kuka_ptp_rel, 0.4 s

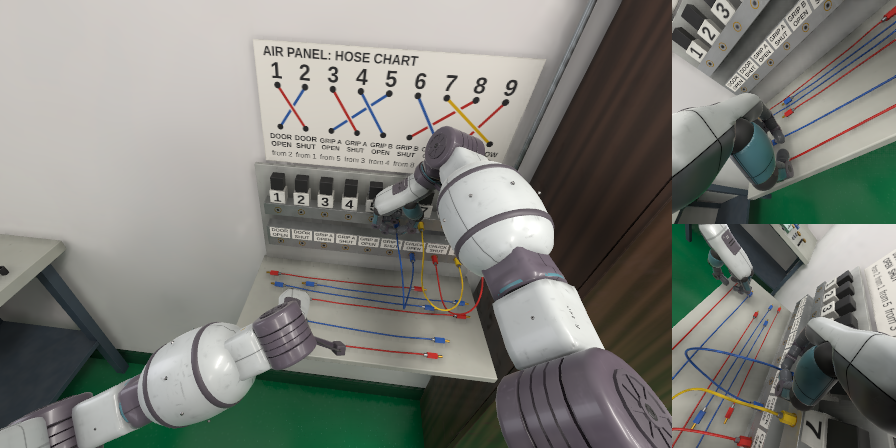R joints 91 11 -62 51 85 -83 -75, 877 30 214, 25 -12 -96, -26 95 -19, 0, tips 26 47 134, 28 65 136, 9 54 92. L joints 35 24 -37 120 -11 -110 55, 604 167 43, 1 20 -98, -87 -48 -11, 3, tips 24 -41 133, 27 -75 135, 9 -54 93. Torso joints 537. Base. Camera 276 -102 708, 70 35 -63, 48 -88 4

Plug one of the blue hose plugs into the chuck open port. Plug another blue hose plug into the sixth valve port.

R: PTP_REL {A1 0.44, A2 -1.05, A3 0.08, A4 -2.19, A5 0.06, A6 -0.14, A7 -1.12}
R: SET_thumb({thumb_x -0.2, thumb_y -1.3, thumb_z 0.5})
R: SET_index({index_x -0.6, index_y -0.1, index_z 0.8})
R: SET_middle({middle_x 0.0, middle_y -0.2, middle_z -4.5})
L: PTP_REL {A1 -0.01, A2 0.01, A3 0.03, A4 -0.07, A5 0.05, A6 0.07, A7 0.00}
